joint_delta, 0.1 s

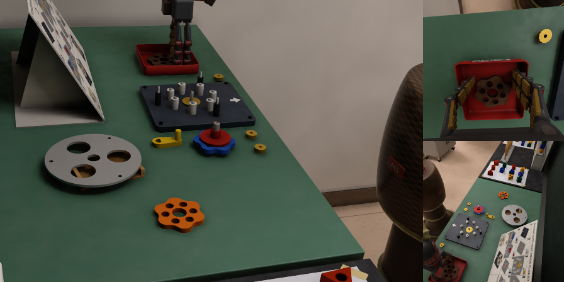R joints 46 52 21 52 0 54 -43, 567 -551 21, 0 0 -100, 6 100 0, 90. Torso joints 255. Camera 1029 952 693, -31 -80 -51, -95 31 9

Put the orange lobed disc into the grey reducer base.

R500496499502500504500500
